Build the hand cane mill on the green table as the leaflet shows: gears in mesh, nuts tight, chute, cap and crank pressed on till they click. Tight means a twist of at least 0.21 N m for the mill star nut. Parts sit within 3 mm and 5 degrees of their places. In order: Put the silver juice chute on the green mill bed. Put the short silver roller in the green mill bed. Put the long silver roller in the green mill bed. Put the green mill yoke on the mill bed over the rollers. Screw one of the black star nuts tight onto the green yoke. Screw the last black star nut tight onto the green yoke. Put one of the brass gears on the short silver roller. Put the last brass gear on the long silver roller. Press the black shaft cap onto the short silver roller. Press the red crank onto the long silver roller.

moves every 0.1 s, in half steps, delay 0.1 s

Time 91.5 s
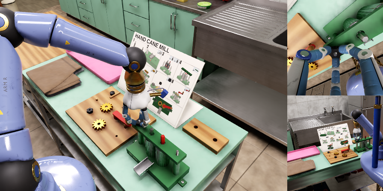C541 R488648389500600500458500409020t500482646i517508646m487510646e415551373

Rt500499500i501500500m499500500
Rt500498499i500501499m499500499
Rt500498499i501501499m498500499
Rt500493500i505505500m492503500
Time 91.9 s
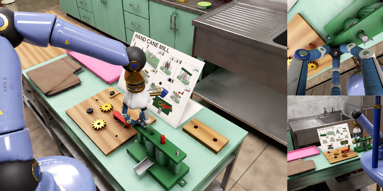C541 R488647389500600500457500410025t500479646i520509646m484512646e415551373

Rt500493500i506506500m490503500
Rt500495501i503504501m493502501
R500492500
R500468500500498500500
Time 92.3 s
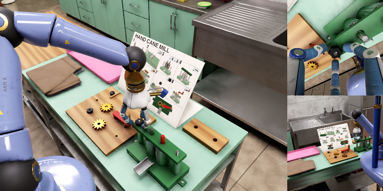C541 R487647389500600500457500410040t500473646i524514646m476514646e415551373

R496448505500488500500
R482442515500462500500
R471454524500438500500t500499500i501500500m499500500
R460482531500422500500
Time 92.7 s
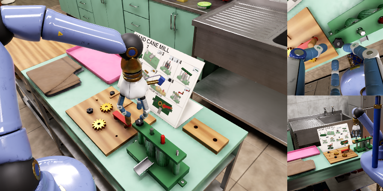C541 R485637391500600500475500403040t500472647i524514647m476514647e413547368

R457508534500412500500
R456520536500408500500
R456522536500408500500
R454524535500410500500e501494492
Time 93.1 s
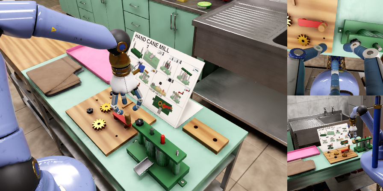C541 R476638398501600500540500408041t500472647i525514647m475514647e412542360

R454524535500410500500e501498496
R456524536500408500500e506498496
R457522534499410502500e507498498
R457522534499410502500e506500502
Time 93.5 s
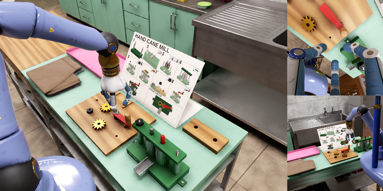C541 R466644406501600500589499455042t500472647i525514647m475514647e412541359

R456522538502410501500e505502504
R456522538502408501500e506504506
R456522536502408501500e505506510
R459524535500410500500
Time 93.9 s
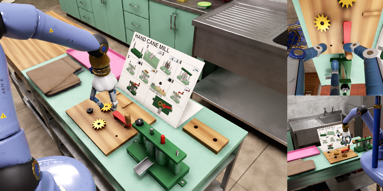C541 R456649415501600500595499530042t500472647i525514647m475514647e413542361

R456524536500410500500
R456524536501408503500
R456524536501408503500
R458522536502410501500
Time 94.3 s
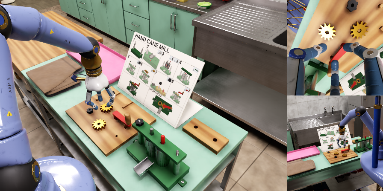C541 R446655423500600500554500584042t500472647i525514647m475514647e415545365

R457522534500410500500
R457524532500410500500
R457524534500410500500e500516523
R457522534502412501500e500518523
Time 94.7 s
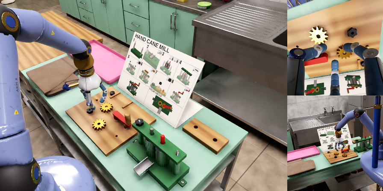C541 R438659430500600500498500600042t500472647i525514647m475514647e416547368

R457522532501416503500e504518520
R466518524499430502500
R474514521500444500500
R480510514502460501500
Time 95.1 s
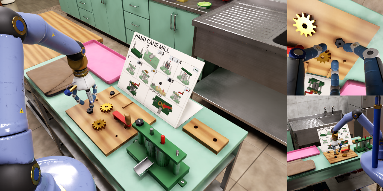C541 R430664437500600500440500580042t500472647i525514647m475514647e416552373

R489506509502476501500
R496502505500488500500
hold
hold
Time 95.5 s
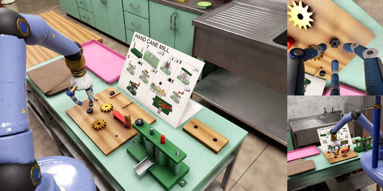C541 R428665438500600500431500572042t500472647i525514647m475514647e417552374

hold
R501520498500510500500
R503542499500516500500
R503550499500514500500
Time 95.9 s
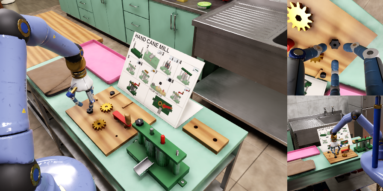C541 R428668438500600500434500575042t500472647i525514647m475514647e417553375

R503544499t500503500i497499500m503499500
R501532498502502501500t500505500i495498500m505497500
R500522500t500505500i495498500
R500510500t500505500i495497500m505497500
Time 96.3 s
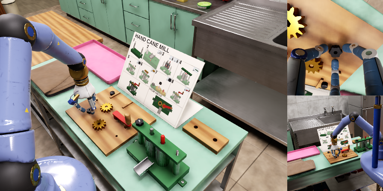C541 R428677438499600500438500578035t500475647i522513647m478513647e417557379

R500504500t500505500i495497500m505497500
Rt500505500i495497500m505497500
R500500500t500505500i495497500m505497500
Rt500501499i498499499m502499499
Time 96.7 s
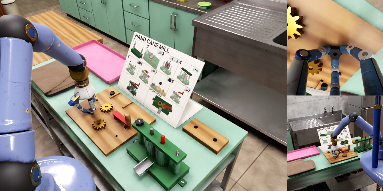C541 R428678438499600500438499578023t500481647i517510648m483510648e417558380

Rt500510495i487492493m514492493
Rt500520489i476486483m525486483
Rt500525486i469482477m531483477
R500494500i471483478
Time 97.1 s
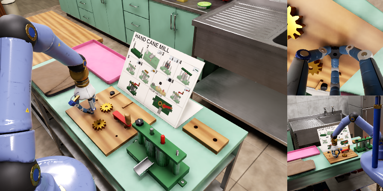C541 R428678438499600500438499578019t500482646i515509646m485509646e417558380

R500474500
R501448498m529483479
R507424492
R518412485500498500500
